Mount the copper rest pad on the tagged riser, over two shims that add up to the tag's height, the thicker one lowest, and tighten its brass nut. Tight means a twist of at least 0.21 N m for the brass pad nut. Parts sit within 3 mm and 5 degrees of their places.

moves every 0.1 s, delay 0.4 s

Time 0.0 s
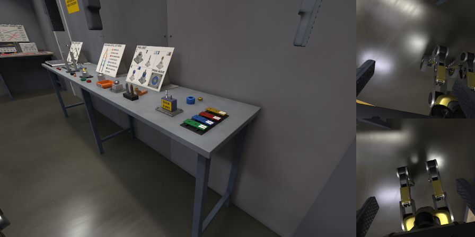C527 R544497287500600500586500448110e582476236 L453493330500600500586500448110e415472279 E531528

hold
B500500503
B500500511
B500500521
L499500500 B500500532
B500500542
R499500500 B500500551
L499500500 B500500559
B500500565
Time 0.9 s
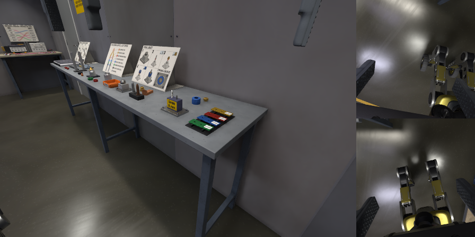C527 R544497287500600500586500448110e582476236 L453493330500600500586500448110e415472279 E531528

B500500571
B500500575
B500500577
R500500501 B500500578
L500500499 B500500578
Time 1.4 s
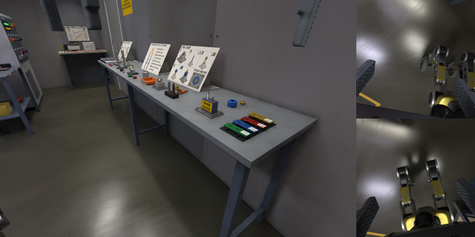C527 R544497287500600500586500448110e581476236 L452493330500600500586500448110e415472279 E531528

B500500576
B500500573
L500500500 B500500568
B500500561
R500500499 B500500553
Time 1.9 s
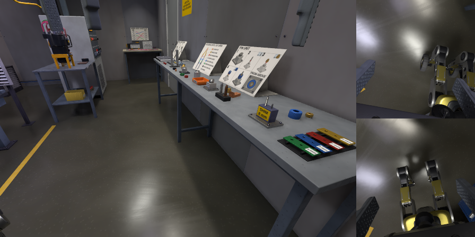C527 R544497288500600500586500448110e581476236 L452493330500600500586500448110e414472279 E531528

B500500545
L501500500 B500500536
B500500526
R501500500 L501500501 B500500515
L501500501 B501500507
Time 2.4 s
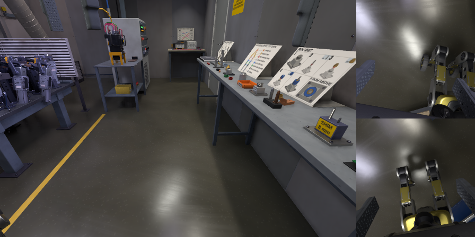C527 R544497287500600500586500448110e581476236 L452493330500600500586500448110e414472279 E531528

B506500507
B513500515
B522501526
B531501536
B539501545
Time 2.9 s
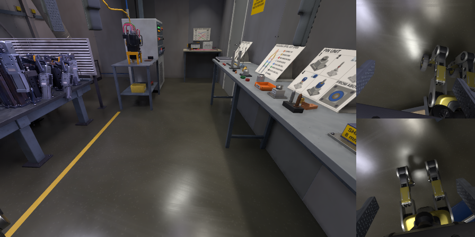C527 R544497287500600500586500448110e582476236 L453493331500600500586500448110e415472280 E531528

L500500500 B545502554
B551503561
R499500501 B556504566
B560504571
B563504575
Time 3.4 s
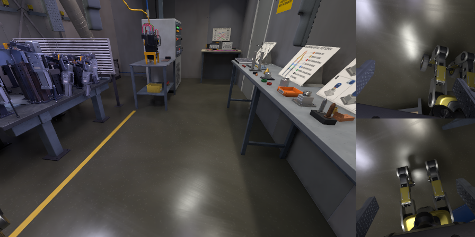C527 R544497287500600500586500448110e581476236 L452492330500600500586500448110e414472279 E531528

R499500500 L499500500 B566505578
B567505580
L499501501 B567505580
B565505578
B563505575
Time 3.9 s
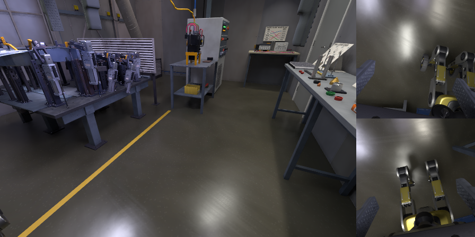C527 R544497288500600500586500448110e581476236 L452492330500600500586500448110e414472279 E531528

B560504571
B556503566
B550503560
B544502553
B537502545
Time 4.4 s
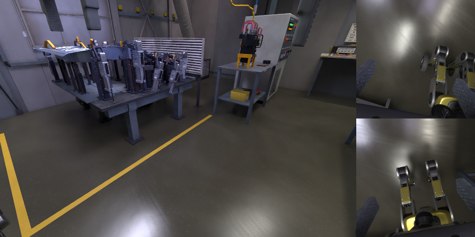C527 R544497287500600500586500448110e580476231 L452493330500600500586500448110e414472278 E531528

B530501536
L501500500 B522500526
B514500516
R501500498 L501499499
B502500498
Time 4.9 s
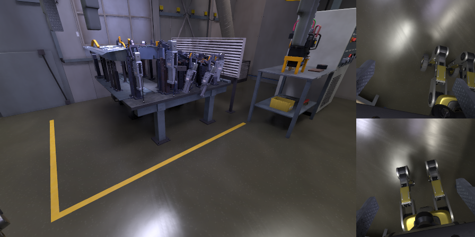C527 R544497287500600500586500448110e581476236 L452493330500600500586500448110e414472279 E531528

R500499499 B502500492
B506500487
B509500481
B511499476
L501500500 B513499470
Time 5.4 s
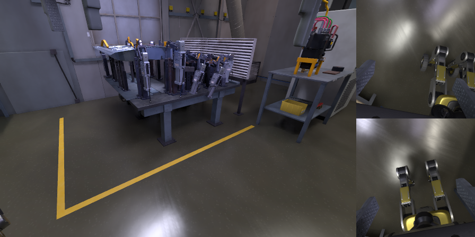C527 R544497287500600500586500448110e582476236 L453492330500600500586500448110e415472280 E531528

L501500500 B516500465
R501501500 B518500461
B520499456
B522499451
B523499446
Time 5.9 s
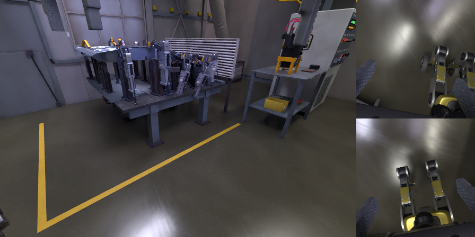C527 R544497287500600500586500448110e581476237 L453492330500600500586500448110e414472278 E531528

L501500501 B525499442
B527498438
B529498435
B530498431
B532498428
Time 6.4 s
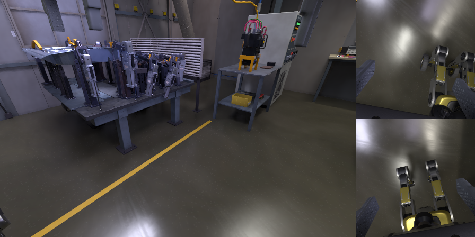C527 R544497287500600500586500448110e582476236 L453493331500600500586500448110e415472280 E531528

B533498425
R501500500 B534498423
B535497421
B536497419
B536497417
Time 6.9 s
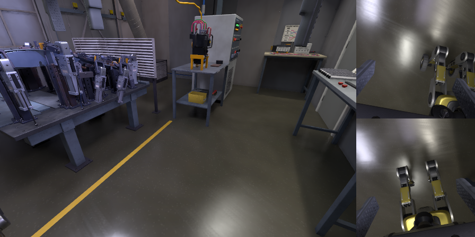C527 R544497287500600500586500448110e582476236 L453493331500600500586500448110e415472280 E531528

B536497416
B537497415
B538497415
B538497415
B537497415
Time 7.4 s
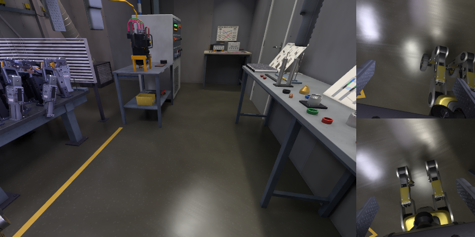C527 R544497287500600500586500448110e582476236 L453493331500600500586500448110e415472280 E531528

B536497415
B536497416
B536498418
B536498420
B534498422
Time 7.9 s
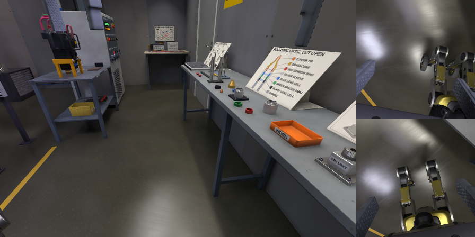C527 R544497287500600500586500448110e582476236 L453493331500600500586500448110e415472280 E531528

B533497424
B532497427
B531498430
B529499433
B528499437
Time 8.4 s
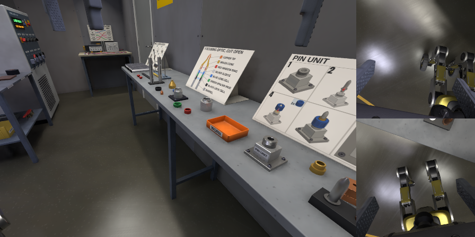C527 R544497287500600500586500448110e582476236 L453493331500600500586500448110e415472280 E531528

B526498441
B524498445
B522499449
B520500454
L499500500 B518500459
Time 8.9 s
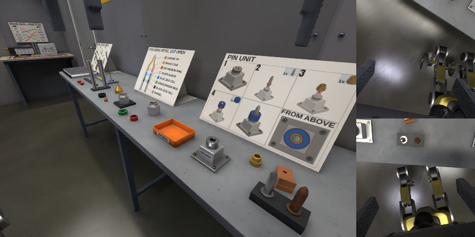C527 R544497287500600500586500448110e582476236 L453493331500600500586500448110e415472279 E531528

B516499463
B514499468
R499500500 B512500474
B509500479
B507500485
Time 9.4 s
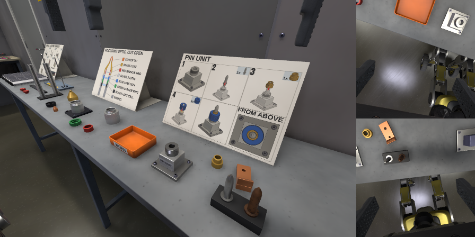C527 R544497287500600500586500448110e582476236 L453493331500600500586500448110e415472280 E531528

L499500499 B504500490
hold
hold
hold
hold
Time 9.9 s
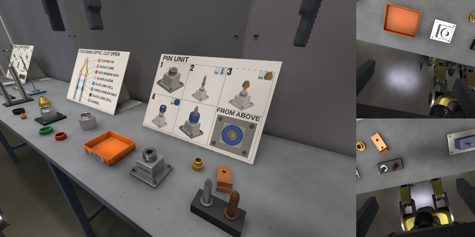C527 R544497287500600500586500448110e582476236 L453492331500600500586500448110e415472279 E531528

hold
E488501
E462503
E429506
E397509
E373511
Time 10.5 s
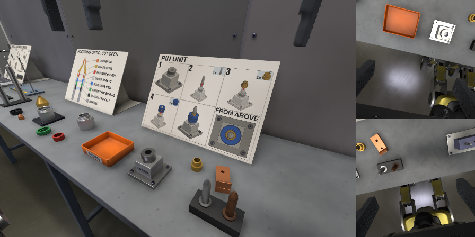C527 R544497287500600500586500448110e582476236 L452493330500600500586500449110e415472279 E531528

E361513
E363512
E378511
E404508
E439505
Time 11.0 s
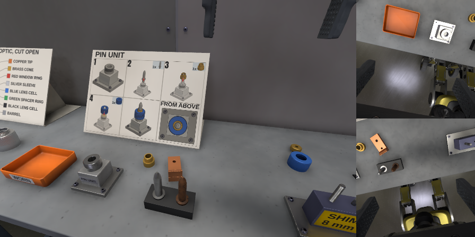C530 R512496301500600500600500493110e569475273 L411492299500600500600500493110e400471236 E504530

hold
hold
hold
hold
hold
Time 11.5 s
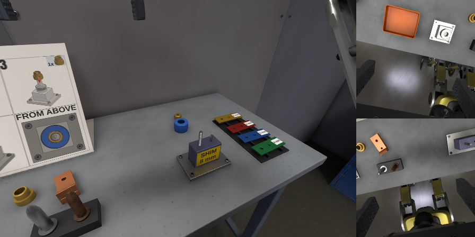C533 R471495298500600500589500546110e534474303 L386491242500600500589500547110e410470183 E472533

hold
R507505509500503500460e512498500
R515511519500507500460e525495500
R525517530500513500460e534499505
R530522538500517500463e537507511
R532525542500520500500e536513514
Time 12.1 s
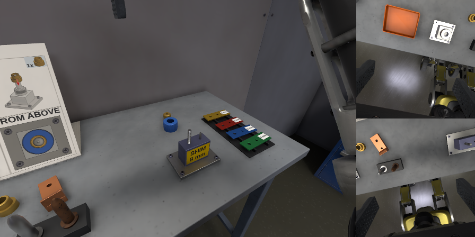C533 R470496298500600500588500547110e534474304 L386491239500600500587500549110e412470181 E471533

R532525542500523500500e534515513
R534526541500525500500e533516511
R535526541500526500500e532516509
R535525541500527500500e529516507
R534524541500527500500e525516506
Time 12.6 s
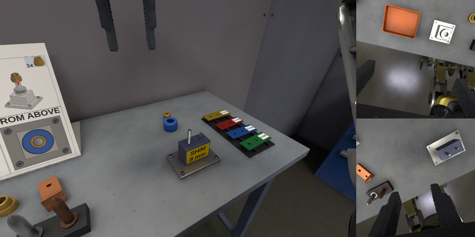C533 R486508318500600500599500515043e553478309 L386490239500600500587500549110e411470181 E471533

R533525542500527499500e522516505
R533526542501527499500e519516505
R533526542501527500500e517516505
R531526541500526500500
R528530535500524500500
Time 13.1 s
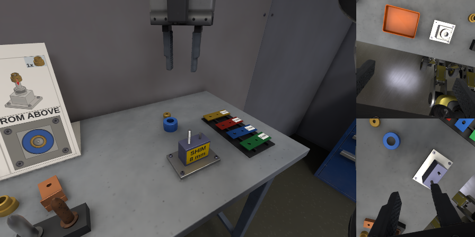C533 R505522341500600499594500465043e568487313 L386490239500600500587500549110e411470181 E471533

R524534528501521500500
R519537521501518500500
R513539516500516499500
R507539511500514499500
R504537506501511500500
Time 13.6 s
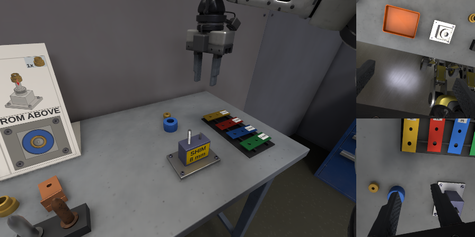C533 R520536360500600499570500429043e575494316 L386491239500600500587500549110e411470181 E471533

R502532502501508500500e507518504
R500525500500506500500
R500517499
R500510500
hold
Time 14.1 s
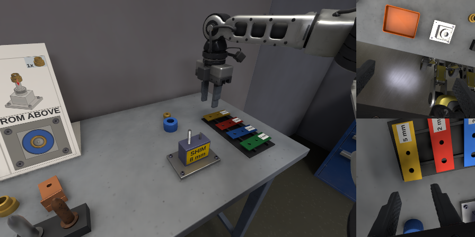C533 R525559366500600500548500412043e579505319 L386491239500600500587500549110e411470181 E471533

hold
hold
R500507502
R501514504
R501515504
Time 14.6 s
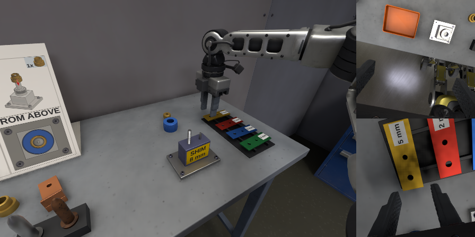C533 R525564366500600500546500411043e580507320 L386491239500600500587500549110e411470181 E471533

R500511502
R500508501501500501500
R500507501
hold
hold
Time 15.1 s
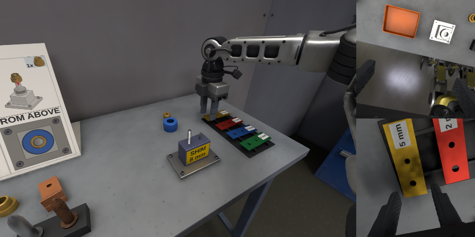C533 R525569368500600500546500411043e579509321 L386491239500600500587500549110e411470181 E471533

hold
R500500500500500500460
R500500500500500500460
R500500500500500500460
R500500500500500500490
R500500499500500500490
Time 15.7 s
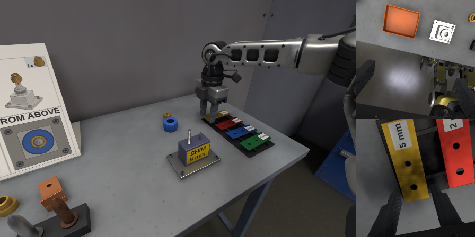C533 R525571368500600500546501411043e580510321 L386491239500600500587500549110e411470181 E471533

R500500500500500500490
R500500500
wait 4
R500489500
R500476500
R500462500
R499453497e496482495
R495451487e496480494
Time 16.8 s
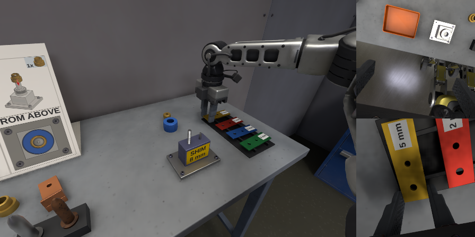C533 R525571368500600500546500411033e580510320 L386491239500600500587500549110e411470181 E471533

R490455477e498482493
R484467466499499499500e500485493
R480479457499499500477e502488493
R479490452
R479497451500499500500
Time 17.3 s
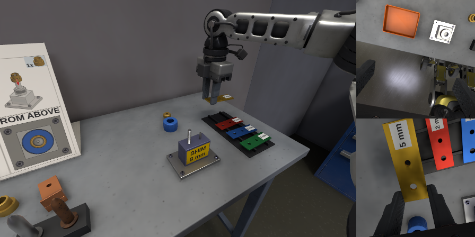C533 R524548364499600501546501411026e579501317 L386490239500600500587500549110e411470181 E471533

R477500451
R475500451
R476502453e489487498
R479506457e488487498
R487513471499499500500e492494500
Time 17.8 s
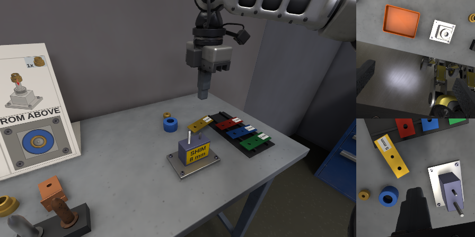C533 R513540340500600501547501412000e579496315 L386490239500600500587500549110e411470181 E471533

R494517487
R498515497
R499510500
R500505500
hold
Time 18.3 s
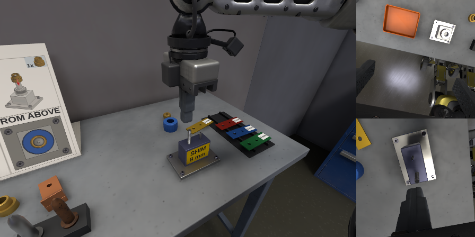C533 R503544319501600501548500412000e575492314 L386491239500600500587500549110e411470181 E471533

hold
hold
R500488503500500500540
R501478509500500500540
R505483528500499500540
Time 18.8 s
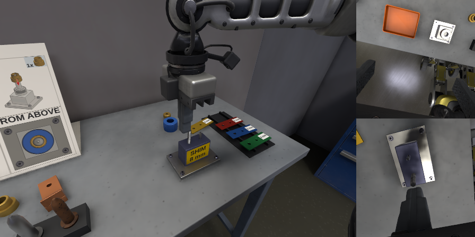C533 R503547319500600500548500412000e575493315 L386490239500600500587500549110e411470181 E471533

R510495548500497499512e501507504
R513505556500496499500e499509506
R512510553501494498500e497509507
R510520544502494498500
R508530535502494498500
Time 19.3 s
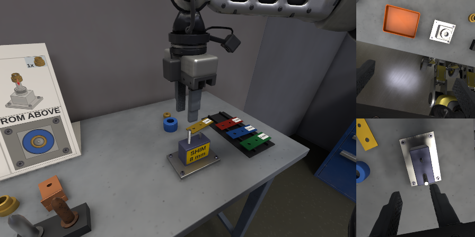C533 R505541331500600500550500413043e575493315 L386490239500600500587500549110e411470181 E471533

R505536523502495499500
R503537513502495499500
R501532506
R499526502501498500500
R498517500
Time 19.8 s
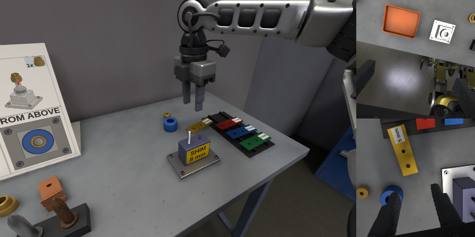C533 R510553352503600502558500419043e573500320 L386490239500600500587500549110e411470181 E471533

R499510500
R500504500
hold
hold
R499507499500500499500e498498500
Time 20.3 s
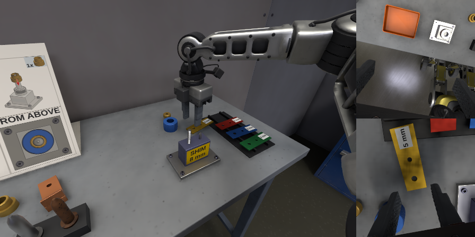C533 R510566354504600503561500421043e573505322 L386490239500600500587500549110e411470181 E471533

R499515499
R500516499
R500514499
R501511499
R500508499
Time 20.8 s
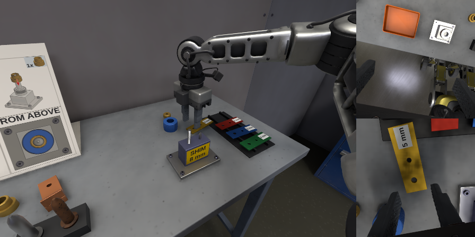C533 R510568354504600503561500421043e573505322 L386490239500600500587500549110e411470181 E471533

R500504500
hold
hold
hold
R500500500500500500460
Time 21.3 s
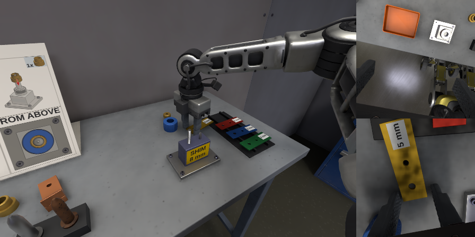C533 R510574353504600503561500421043e572507323 L386490239500600500587500549110e411470181 E471533

R500500500500500500460
R500500500500500500460
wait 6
R500486500
R500471500499501500500
R499456500499502501500
R498447497500504501500e499480492
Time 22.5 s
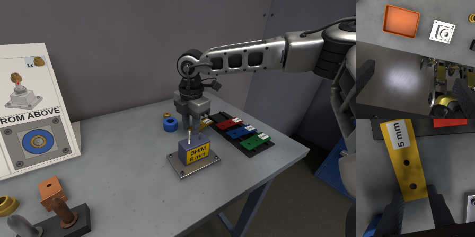C533 R510574353504600503561500421033e572507323 L386490239500600500587500549110e411470181 E471533

R497444487500505501500e499477490
R495448474499505501500e500479489
R492464459498505501500e503483489
R489479447498505501500
R488492443499505501500
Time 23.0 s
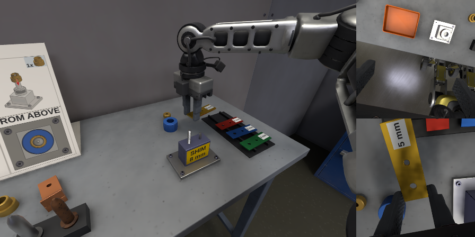C533 R509554352503600503558500418033e573499319 L386490239500600500587500549110e411470181 E471533

R489501446499505501500
R492511463499504501500
R496518481
R498517493e501502501
R499511498
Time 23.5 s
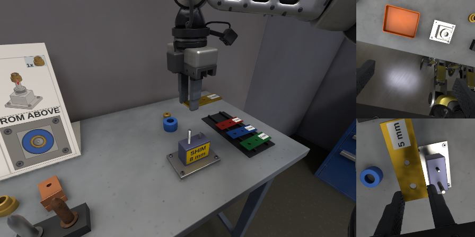C533 R504540327501600501550500413033e574492314 L386490239500600500587500549110e411470181 E471533

R499505499
R500502500
hold
hold
R500502500
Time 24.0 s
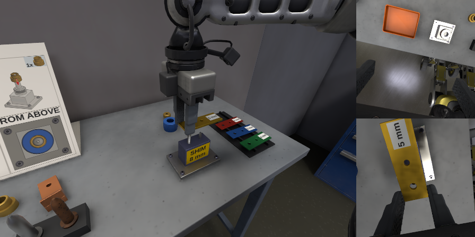C533 R502546319500600500548500412033e574492315 L386490239500600500587500549110e411470181 E471533

R500503500
R500504500
R500503500
R501503500
R501504500
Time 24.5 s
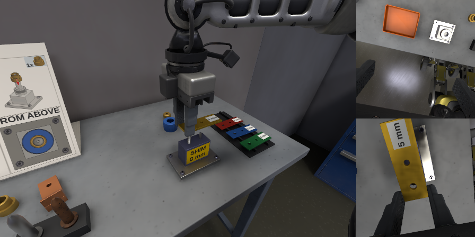C533 R502547319500600500548500412033e574492315 L386490239500600500587500549110e411470181 E471533

hold
hold
hold
R499507499
R499513499
